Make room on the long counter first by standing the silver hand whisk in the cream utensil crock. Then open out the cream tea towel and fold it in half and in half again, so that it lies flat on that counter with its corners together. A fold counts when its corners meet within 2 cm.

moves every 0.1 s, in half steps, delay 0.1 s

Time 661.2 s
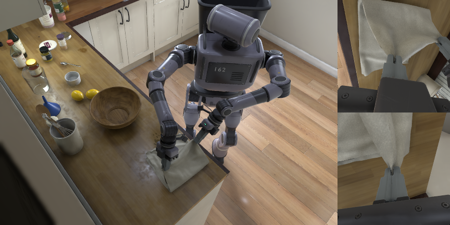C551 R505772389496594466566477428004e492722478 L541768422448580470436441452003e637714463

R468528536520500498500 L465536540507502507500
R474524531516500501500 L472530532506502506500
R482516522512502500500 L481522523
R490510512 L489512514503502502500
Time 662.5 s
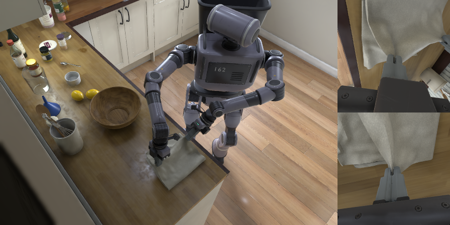C551 R497779398496598482565489425004e489725480 L533777431443579476438440450003e632720463

R481514526508504498500 L488516516501504503500
R475518536511506498500 L483522523501506503500
R470522543514506497500 L479524529502506504500
R468522546514506497500 L481526530502506504500
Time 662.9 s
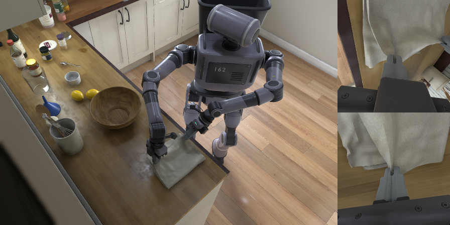C551 R494781403497599487563492423004e485725482 L530780434441578478437439451003e631722463

R469522545514506497500e476500520 L480526528502506504500
R475520539512506496500 L482522524502506504500
R480516532509506496500 L484518521
R486510522507504500500 L490514515502502501500
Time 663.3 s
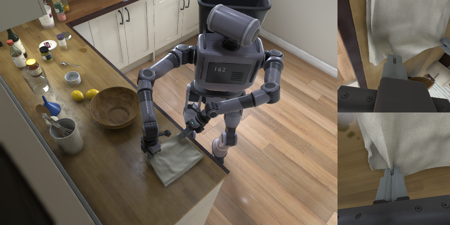C551 R487786412500600497559498419004e479726486 L526786441438577482437438453003e628726463

R490506512504502500500 L495508508
L499502502
hold
R500500500
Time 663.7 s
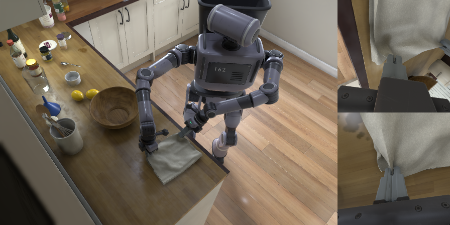C551 R485787415500600500558500419004e478727487 L525787442438576483437438453003e627726463

hold
L500498500
R502492497 L502492497
R508482491497500501500 L506482494497500501500
R513464482494500501500 L511464486494500501500
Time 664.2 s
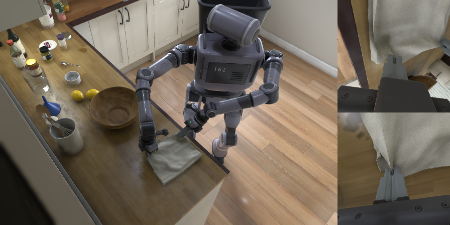C551 R486786414500600499558500419004e479726487 L525786442438576483437438453003e628726463

R519448474492498502500 L517446477494498501500
R526432467489498502500 L523428472493498500500
R529420462488498504500 L525418468493498500500e527450503
R524410466485498505500 L520408472492498502500e523450505
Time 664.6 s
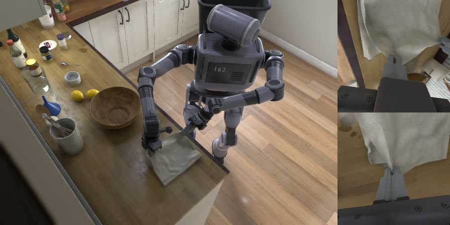C551 R490775409499600493559495419004e481722485 L529774437437575478438435456003e632720463

R519402474485498505500 L515406481492500505500
R509396486483498504500 L504402493493502507500
R499392494482498505500 L497400501495504508500
R493392500482500505500 L492400505495504508500
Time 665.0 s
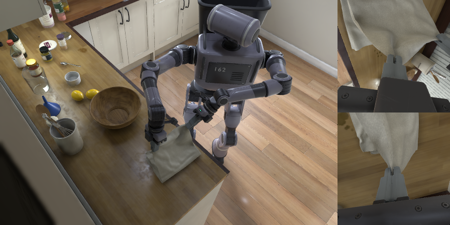C551 R493751404495598479561487422004e485711486 L531750434434571475441430460003e637709464

R493394503482500505500 L490402505494504510500
R491400506482498505500 L489410510495504511500
R487408513485498505500 L486418515497504512500
R484416518488500504500 L483426520499504513500
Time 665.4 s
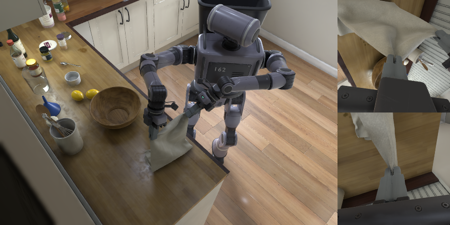C551 R491731405492595468562480424004e484705489 L529733436429565474445425463003e638704466

R483420520487502506500 L480432520500506514500
R480422520487500506500e493466529 L480434520500506514500
R482426522490500505500 L482436522499504513500
R483434520490500505500 L483444520499504513500
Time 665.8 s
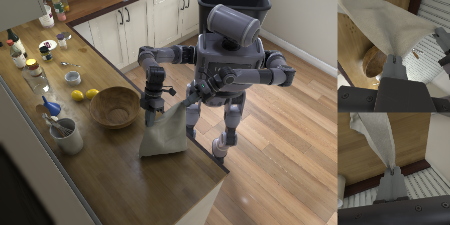C551 R488714410488591460563476426004e483698495 L525718440422558477451420466003e637701467

R488446516491500504500 L486454515500504512500
R492464509493500503500 L491470511500502507500
R494478506 L493482507
R496490502 L498492503
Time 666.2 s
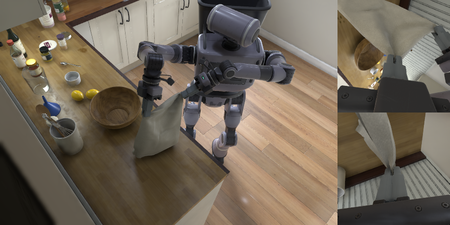C551 R485704413486588455563473427004e482694498 L522710443418552478456417467003e636699469

hold
L501500498
hold
hold
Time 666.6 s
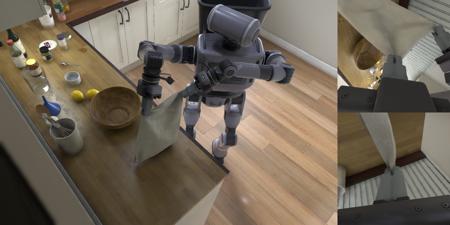C551 R485704413485588455563473427004e483694498 L522709443418552478456417467003e636699469

hold
hold
hold
hold
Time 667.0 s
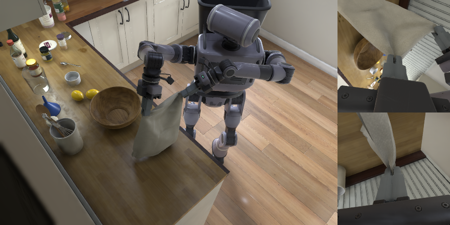C551 R485704413485588455563473427004e483694498 L522709443418552478456417467003e636699469

hold
hold
hold
hold
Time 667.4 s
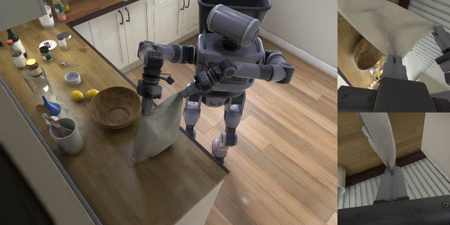C551 R485704413485588455563473427004e483694498 L522709443418552478456417467003e636699469

hold
hold
hold
hold
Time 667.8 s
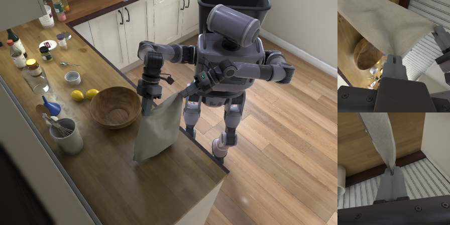C551 R485704413485588455563473427004e483694498 L522709443418552478456417467003e636699469

hold
hold
hold
hold
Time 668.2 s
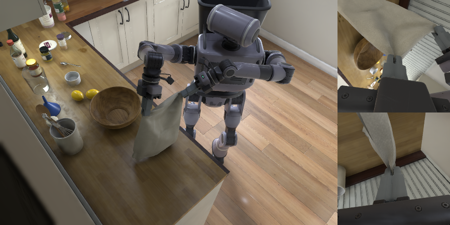C551 R485704413485588455563473427004e483694498 L522709443418552478456417467003e636699469

hold
hold
R499500502 L498496503501502503500
R495500504 L494492506501502506500
R490500508 L489488510499502509500
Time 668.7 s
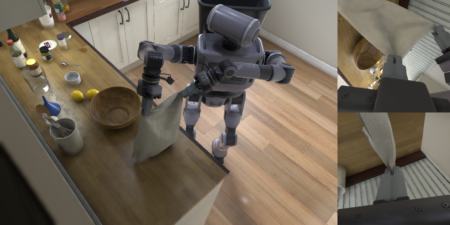C551 R485704413485588455563473427004e482694498 L522709443417552479456416467003e636699469

R487502513501500503500 L486482515500504512500
R481502519 L481474519500504514500
R478502519501502503500 L478470524501504517500
R477502521 L474468526502506520500e496496502
